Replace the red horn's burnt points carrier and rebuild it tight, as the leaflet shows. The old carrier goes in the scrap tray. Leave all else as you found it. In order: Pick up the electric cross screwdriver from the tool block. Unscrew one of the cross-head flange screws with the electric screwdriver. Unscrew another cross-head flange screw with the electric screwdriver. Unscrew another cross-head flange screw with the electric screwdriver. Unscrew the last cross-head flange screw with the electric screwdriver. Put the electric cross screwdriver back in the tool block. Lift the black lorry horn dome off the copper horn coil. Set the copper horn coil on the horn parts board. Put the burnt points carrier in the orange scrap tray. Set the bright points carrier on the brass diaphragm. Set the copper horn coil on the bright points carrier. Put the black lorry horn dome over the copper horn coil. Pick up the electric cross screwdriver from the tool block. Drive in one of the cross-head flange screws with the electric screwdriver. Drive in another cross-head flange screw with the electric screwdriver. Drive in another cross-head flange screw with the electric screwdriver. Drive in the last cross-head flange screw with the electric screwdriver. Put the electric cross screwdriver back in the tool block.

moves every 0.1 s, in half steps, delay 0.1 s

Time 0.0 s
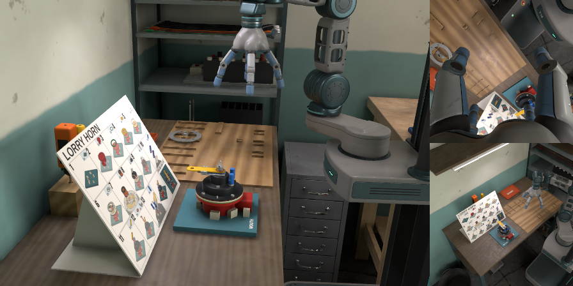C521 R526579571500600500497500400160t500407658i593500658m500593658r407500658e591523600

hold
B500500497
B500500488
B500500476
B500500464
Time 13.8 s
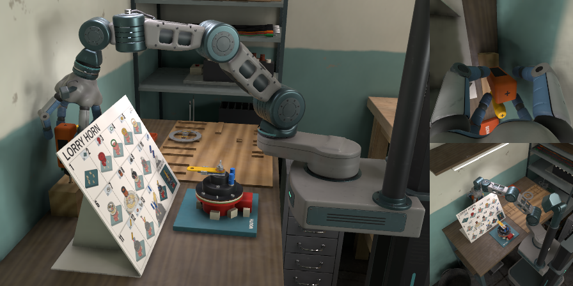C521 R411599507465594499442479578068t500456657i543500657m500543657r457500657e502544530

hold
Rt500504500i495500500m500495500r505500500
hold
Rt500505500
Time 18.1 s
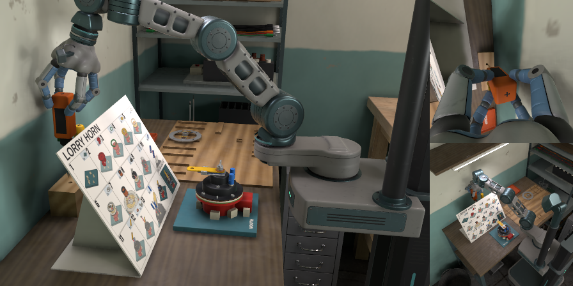C521 R411579506464593498442479578049t500467656i535500657m500535657r465500657e501540519

R535442499501496520500i453501471r547501471
R551418494502494528500i453502471r547502470
R565408493499492534500i453502471r547502470
R572406494498488533500i453502471r547502470
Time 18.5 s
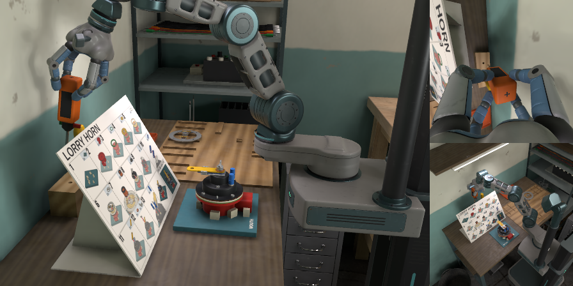C521 R420564505447585497444467576049t500467656i535500657m500535657r465500657e518530528

R575410494495484530500i453502471r547502470
R575418491493480529500i453502471r547502470
R577424488491476525500i453502471r547502470
R578426484493474517500i453502471r547502470
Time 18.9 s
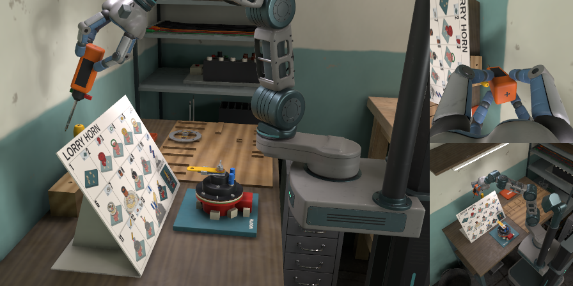C521 R436547503431571486442458570049t500467656i535500657m500535657r465500657e540523543

R574436475495474512500i453502471r547502470
R563450465497472503500i453502471r547502470
R554460460497470497500i453502471r547502470
R547466459498470493500i453502470r547502470
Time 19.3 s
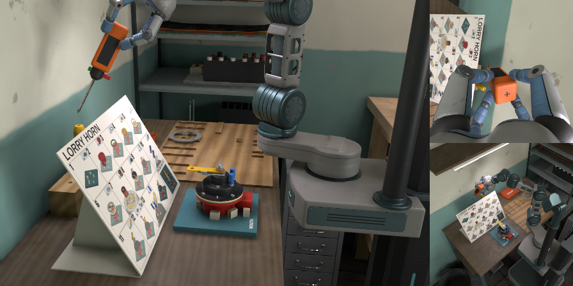C521 R450536496433568470431457558049t500467656i535500657m500535657r465500657e548523550

R545476452501470493500i453502470r547502470
R546490442504468493500i453502470r547502470
R544508429505468494500i453502470m499453469r547502470
R545526420508470494500i453502470m499453469r547502470
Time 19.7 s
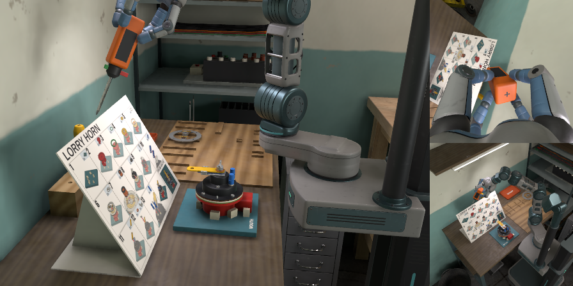C521 R460533485444571458418460541049t500466656i535500657m500535657r465500657e546523550

R543544410511472494500i453502471r547502470
R540554404514474494500i453502471m499453470r547502470
R534558407514474494500i453502471m499453470r547502470
R536558409514474494500i453502471m499453470r547502470
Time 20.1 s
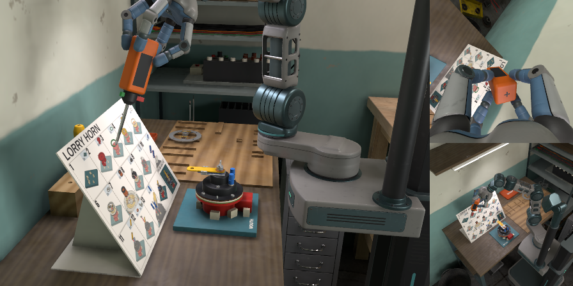C521 R467543468454577455411460523049t500466656i535500657m500535657r465500657e543523545

R536558409512474495500i453502470r547502470
R536558409512474495500i453502470m499453469r547502470
R537558410511474494500t500528486i453502470m499453469r547502470
R535558410510474495500i453502471m499453470r547502470
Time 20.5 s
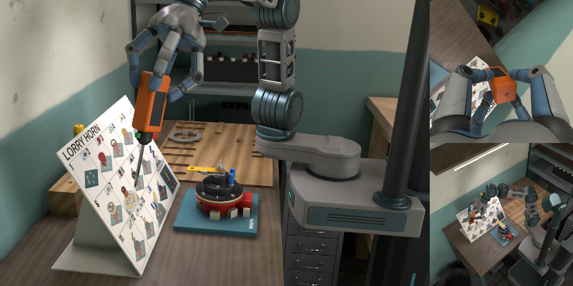C521 R475556448466583456407463502049t500466656i535500657m500535657r465500657e538524534

R535558410508474494500i453502471m499453470r547502470
R536558409508474494500i453502471m499453470r547502470
R536558412507474495500i453502471m499453470r547502470e471526434
R537560413507472495500i453503471m499453470r547502470
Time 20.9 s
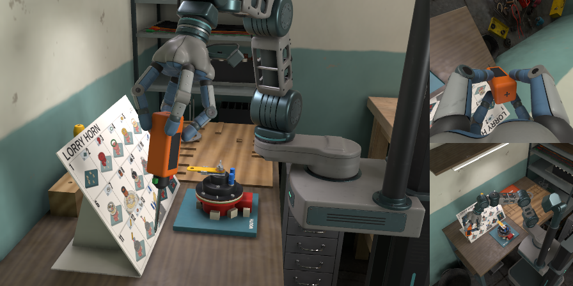C521 R484570426480588456407468479049t500466656i535500657m500535657r465500657e530528517

R539562417507472495500i453503471m499453470r547503470
R540564416508474497500i453503471m499453470r547503470
R543566415510476495500i453503471m499453470r547503470
R545566420511476497500i453503471m499453470r547503470
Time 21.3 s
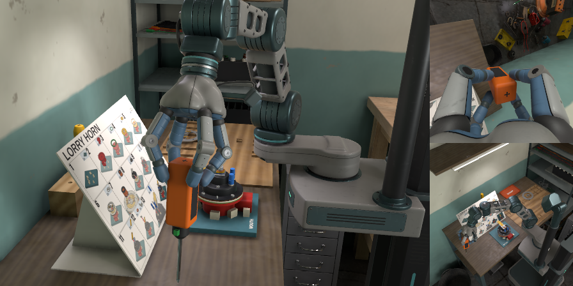C521 R491582411490591459412473462049t500466656i535500657m500535657r465500657e527533505

R544570424511476497500i453503471m499453470r547503470
R544574429510478498500i453503471m499453470r547503470
R536584444507482498500t500528487i453503471m499453470r547503470
R525596463504488498500i453503471m499453469r547503470
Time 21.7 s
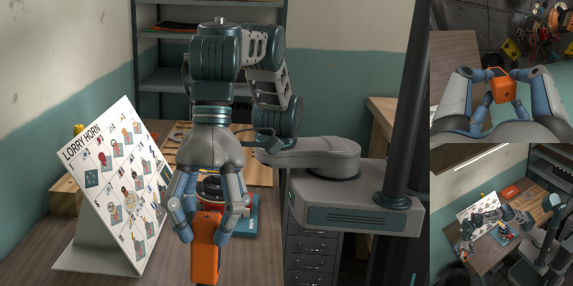C521 R502601394499594466420479444049t500466656i535500657m500535657r465500657e525543484

R513604482501494499500i453503471m499453469r547503470
R505606497i453503471m499453469r547503470e497534492
R500592503500500500500i453503471m499453469r547503470
R498568506i453503471m499453469r547503470
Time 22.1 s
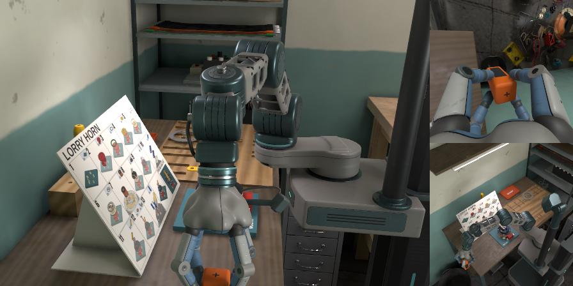C521 R503621391501595468421481442049t500466656i535500657m500534657r465500657e524548480

R499540504i453503471m499453469r547503470
Ri453503471m499453469r547503470
Ri453503471m499453469r547503470
Ri453503471m499453469r547503470
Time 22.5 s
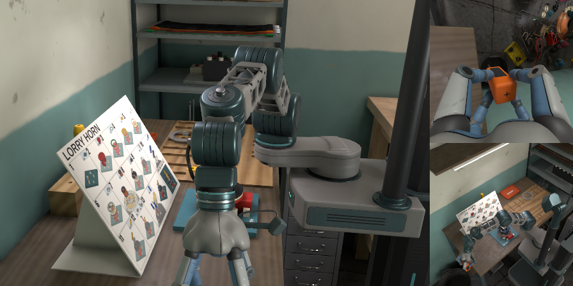C521 R503628392501595468421481442049t500466656i535500657m500534657r465500657e524551480

Ri454503471m499452469r547503470
Ri454503471m499452469r547503470
Ri454503471m499452469r547503470
Ri454503471m499452469r547503470
R500496500i454503471m499452469r547503470
Ri454503471m499452469r547503470
Ri454503471m499452469r547503469
Ri454503471m499452469r547503469
Ri454503471m499452469r547503469
Ri454503470m499452468r547503469
R500500508i454503470m499452468r547503469
R501502517i454503470m499452468r547503469
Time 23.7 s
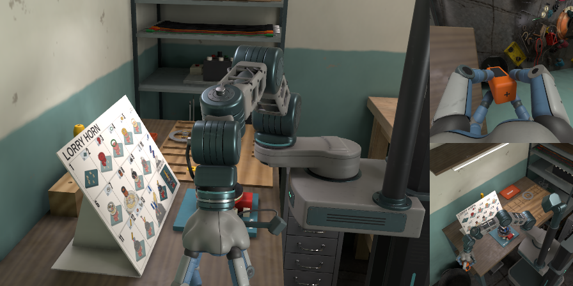C521 R503628392501595468421481442049t500466656i535500657m500534657r465500657e524551480

R501500520i454503471m499452468r547503469
R502498515i454503471m499452468r547503469
R502498513i454503471m499452468r547503469
R501498514i454503471m499452468r547503469
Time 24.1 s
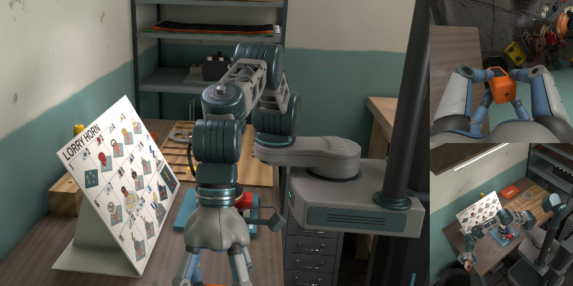C521 R503628395501594467421480442049t500466656i535500657m500534657r465500657e524550483

R501498511i454503471m499452469r547503469
Ri454503471m499452468r547503469
Rt500527487i454503471m499452468r547503469
Ri454503471m499452468r547503469
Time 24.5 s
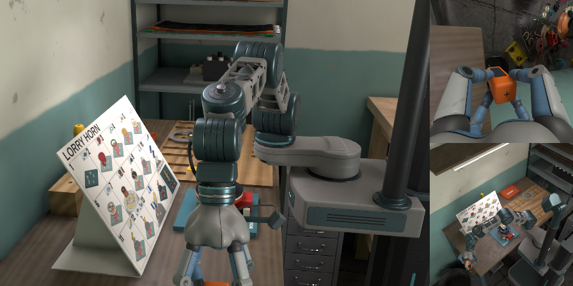C521 R504629396501595468421481442049t500466656i535500657m500534657r465500657e524549484

Ri454503471m499452468r548503469
R501490493i454503471m499452468r548503469
R499474480501500501500i454503471m499452468r548503469
R497452473i454503471m499452468r548503469
R498430482i454503471m499452468r548503469
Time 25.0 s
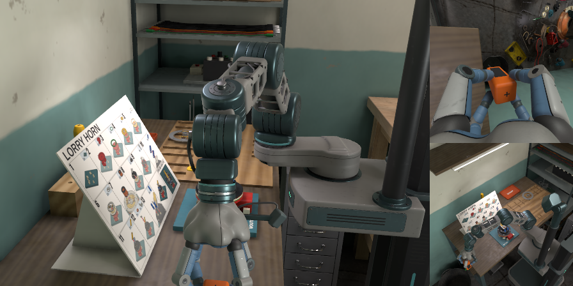C521 R503625394500595468421481442049t500466656i535500657m500534657r465500657e524549482

R498410493500502500500i454503471m499452468r548503469
R499396499500504500500i454503471m499452468r548503469
R500390500500504500500i454503471m499452468r548503469
R498390506500504500500i454503471m499452468r548503469
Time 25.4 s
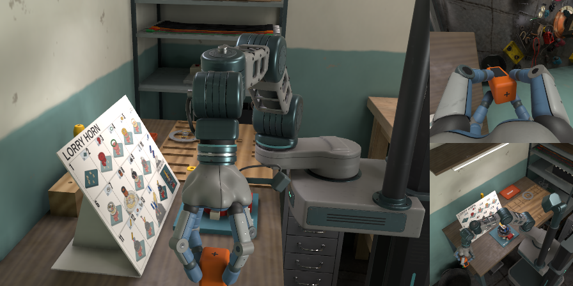C521 R503606392500595468420481443049t500466656i535500657m500534657r465500657e525545481

R496402523500506500500i454503471m499452468r548503469
R491420549500508500500i454503471m499452468r548503469
R487442574501512499500i454503471m499452468r548503469
R484462596501514499500i454503471m499452468r548503469e502472585
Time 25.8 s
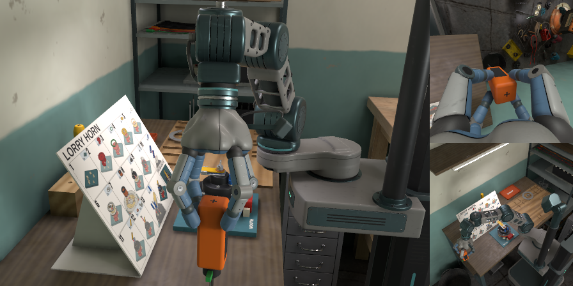C521 R501586401498595469417481448049t500466656i535500657m500534657r465500657e526537487

R485474607501514499500t500527488i454503471m499452468r548503469
R485478613500516500500i454503471m499452468r548503469
R485478610500516500500i454503471m499452468r548503468
R485478610501516499500i454503471m499452468r548503468
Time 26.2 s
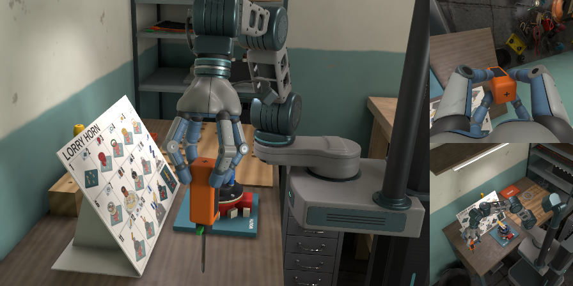C521 R498582423494595469411481458049t500466656i535500657m500534657r465500657e529531509

R484478609501514499500i454503471m499452468r548503468
R485478610501514499500i454503471m499452468r548503468
R485476610500516500500i454503471m499452468r548503468
R484476609500516500500i454503471m499452468r548503468
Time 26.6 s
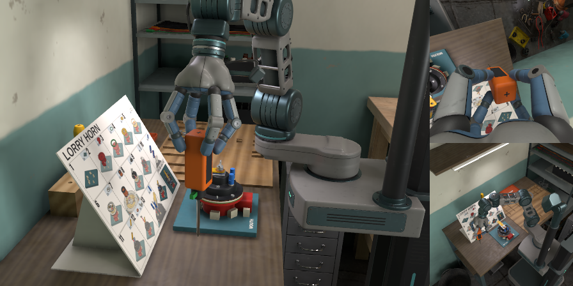C521 R494577446491595469407481468049t500466656i535500657m500534657r465500657e534526528

R485478607503516500500i454503471m499452468r548503468
R486480608503516500500i454503472m499452468r548503469
R492486611500516500500i454503472m499452468r548503469
R501494613500514500500i454503472m499452468r548503469
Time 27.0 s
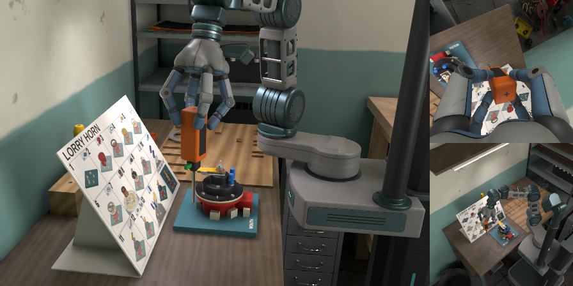C521 R491573469487595471404481480049t500466656i535500657m500534657r465500657e542524545

R509502607501514499500i454503471m499452468r548503468
R516510600501512499500i454503471m499452468r548503468
R517516583501510499500i454503471m499452468r548503468
R520520558i454503471m499452468r548503468
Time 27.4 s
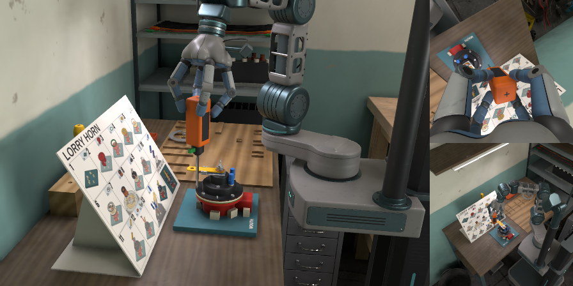C521 R493575488485595472403481487049t500466656i535500657m500534657r465500657e551523556

R516518530i454503471m498452468r548503468
Ri454503471m498452468r548503468
R501500501i454503471m498452468r548503468
Ri454503471m498452468r548503468
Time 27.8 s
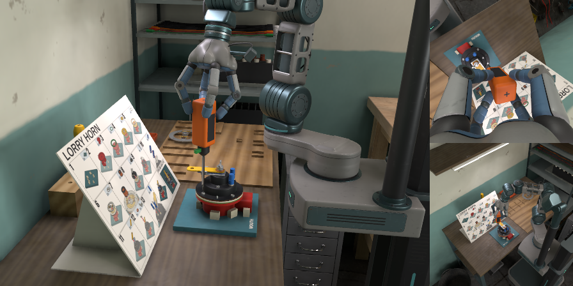C521 R496578494485595472402481488049t500466656i535500657m500534657r465500657e557523561

Ri454503471m498452468r548503468
R500500500i454503471m498452468r548503468
R500506500i454503471m498452468r548503468
R501514499i454503471m498452468r548503468
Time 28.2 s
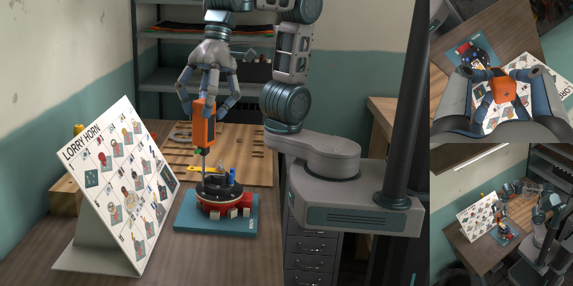C521 R496579494485595472402481488049t500466656i535500657m500534657r465500657e557523561

R501518499i454503471m498452468r548503468
R500518500i454503471m498452468r548503468
R500514500i454503471m498452468r548503468
R501510501i454503471m498452468r548503468
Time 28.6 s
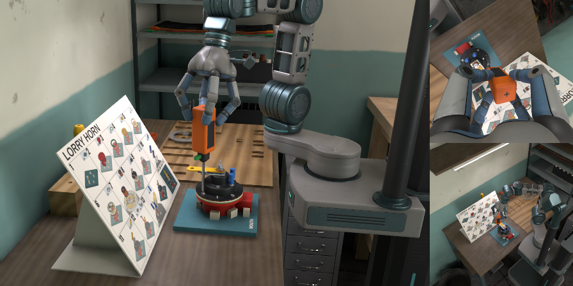C521 R496582494485595472402481488049t500466656i535500657m500534657r466500657e557523561

R501512501i454504471m498452468r548503468
R500512500i454504471m498453468r548503468
Ri454504471m498453469r548503468
Ri454504471m498453469r548503468
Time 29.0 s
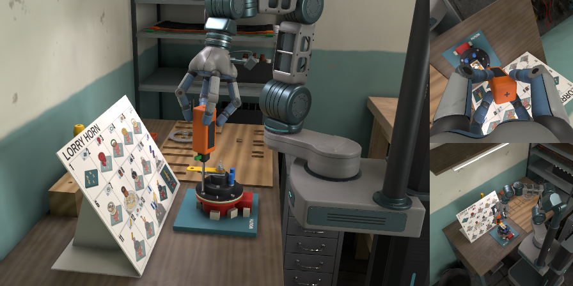C521 R496582494485595472403481489049t500466656i535500657m500534657r466500657e557523562

Ri454504471m498453469r548503468
Ri454504471m498453469r548503468
Ri454504471m498453469r548503468
Ri454504471m498453469r548503468
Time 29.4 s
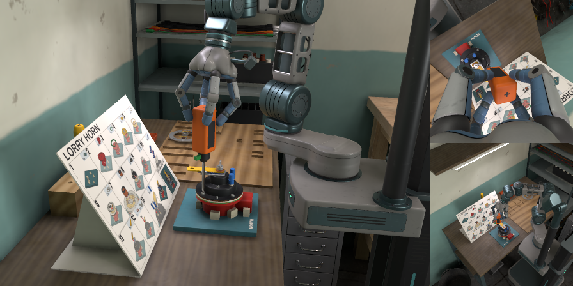C521 R496582494485595472403481489049t500466656i535500657m500534657r466500657e557523562

Ri454504471m498453469r547503469
Ri454504471m498453469r547503468
Rt500526488i454504471m498453469r548503468
Ri454504471m498453469r547503468
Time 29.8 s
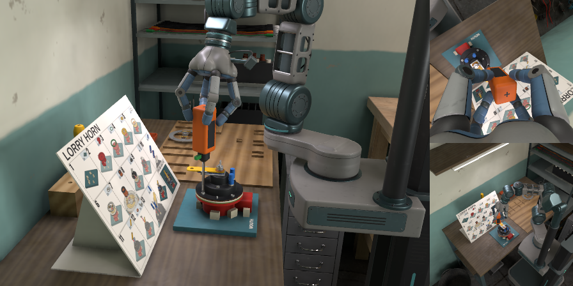C521 R496582494485595472403481489049t500466656i535500657m500534657r466500657e557523562

R499512501i454504471m498453469r547504469
Ri454504471m498453469r547504469
Ri454504471m498453469r548504468
Ri454504471m498453469r547504468
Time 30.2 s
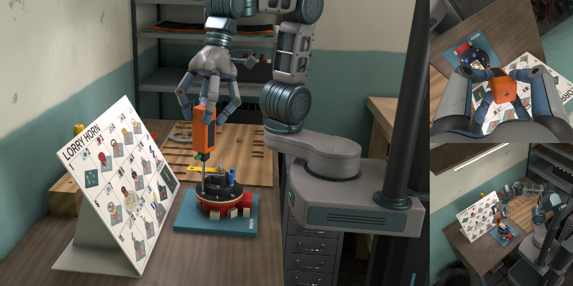C521 R496582494485595472403481489049t500466656i535500657m500534657r466500657e557524562

Ri454504471m498453469r547504469
Ri454504471m498453469r547504469
R500514500i454504471m498453469r547504469
Ri454504471m498453469r547504469
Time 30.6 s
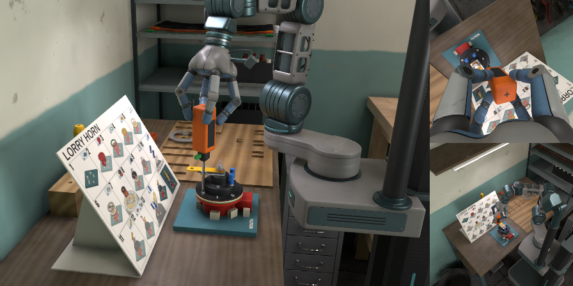C521 R496582494485595472403481489049t500466656i535500657m500534657r466500657e557523562

R500514500t500530485m500454471r546500471
hold
R499514499
hold
